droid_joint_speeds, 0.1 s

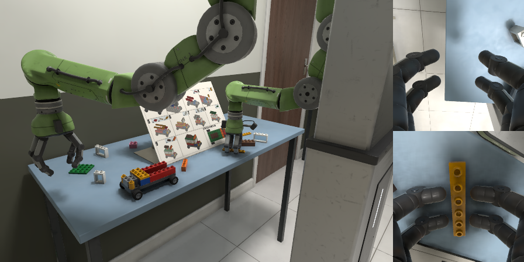R joints 3 -25 30 84 35 -108 -86, 366 -210 -3, 0 0 -100, -47 89 0, 24, tips 18 -20 131, 18 20 130, -18 20 131, -18 -20 131. L joints 30 0 43 58 135 126 -162, 468 425 112, 0 0 -100, 5 -100 0, 45, tips 19 31 147, 18 -30 147, -18 -31 147, -18 30 147. Torso joints 770. Base. Camera -237 587 413, 69 -66 -31, -69 -72 0

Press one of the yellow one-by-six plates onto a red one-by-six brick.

[0.00, 0.00, 0.00, 0.00, 0.00, 0.00, 0.00, 0.85, 0.000, 0.050, -0.001, 0.000, -0.043, -0.002, 0.000, -0.058, -0.003, 0.000, 0.053, -0.003, 0.00, 0.00, 0.00, 0.00, 0.00, 0.00, 0.00, 0.64, 0.000, 0.000, 0.000, 0.000, 0.000, 0.000, 0.000, 0.000, 0.000, 0.000, 0.000, 0.000, 0.000, 0.000, 0.000, 0.00]
